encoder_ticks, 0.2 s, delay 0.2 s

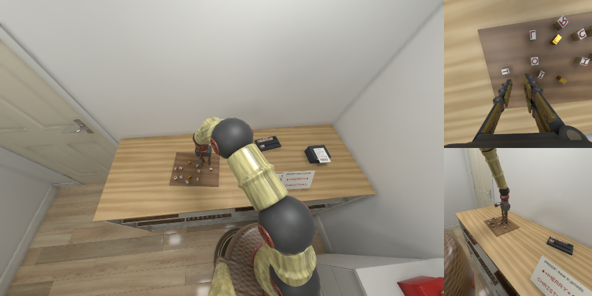R joints -45 34 34 76 -1 36 37, 479 444 923, 1 -1 -100, -15 99 -1, 28. Torso joints 355. Base. Camera 46 217 1833, 53 14 -84, 26 -96 0
1536,2437,2435,2912,2034,2452,2475,28,355,0,0,2048

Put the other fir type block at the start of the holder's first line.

1418,2469,2418,2875,2052,2474,2863,28,355,0,0,2048
